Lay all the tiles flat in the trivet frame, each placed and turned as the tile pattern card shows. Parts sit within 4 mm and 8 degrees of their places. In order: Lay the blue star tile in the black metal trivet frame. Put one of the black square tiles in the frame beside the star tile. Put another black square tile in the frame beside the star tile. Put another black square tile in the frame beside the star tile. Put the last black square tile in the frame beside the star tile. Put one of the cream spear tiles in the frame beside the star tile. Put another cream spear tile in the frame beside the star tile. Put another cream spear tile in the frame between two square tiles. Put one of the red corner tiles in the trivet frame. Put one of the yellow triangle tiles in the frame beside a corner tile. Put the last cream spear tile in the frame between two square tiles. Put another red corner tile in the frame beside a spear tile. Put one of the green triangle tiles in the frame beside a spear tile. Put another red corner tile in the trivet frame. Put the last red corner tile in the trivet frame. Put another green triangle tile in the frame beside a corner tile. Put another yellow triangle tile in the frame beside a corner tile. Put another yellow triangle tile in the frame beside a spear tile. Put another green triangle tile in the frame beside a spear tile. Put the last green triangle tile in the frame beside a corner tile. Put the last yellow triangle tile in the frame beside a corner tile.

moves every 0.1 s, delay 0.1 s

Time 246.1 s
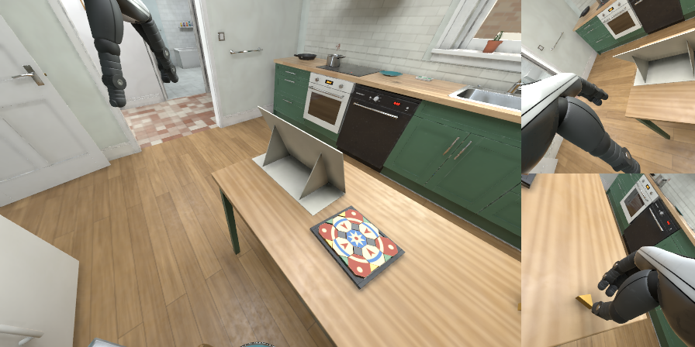C542 R665625271500600500510500600019t515530625i524564626m506564625e629547193 L458520322500600500479500402096t515512623i521394624m504394625e396517297

hold
R496510501499499500500
R493518501
R495516501
R498510500t500504500i500497500m500497500
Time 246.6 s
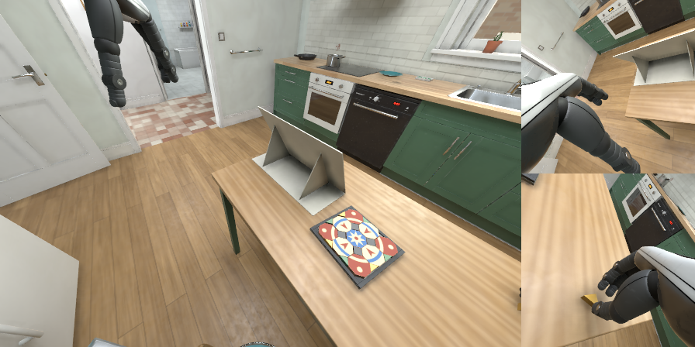C542 R663630271500600499509501600019t515530625i524564626m506564625e630547196 L458520322500600500479500402096t515512623i521394624m504394625e396517297

R499506500t500506500i500495500m500495500
Rt500506500i500494500m500495500
R500501500t500505500i500494500m500495500
Rt500506500i500494500m500495500
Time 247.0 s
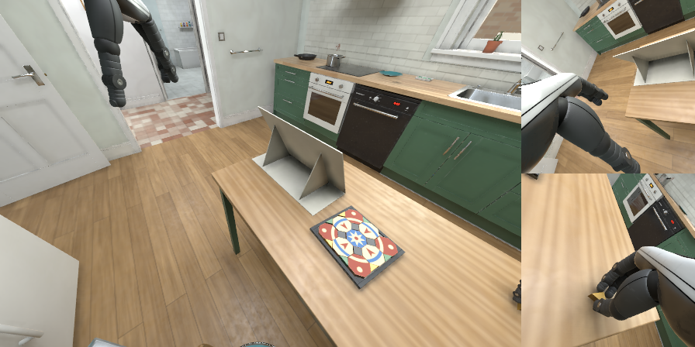C542 R663632271500600500509501600009t515535625i524559626m506559625e630547196 L458520322500600500479500402096t515512623i521394624m504394625e396517297

Rt500501499i500499499m500495500
Rt500504499i500497499m500499500
R500498500t501509497i499495498m500498498
R500494500t501511497m500498498
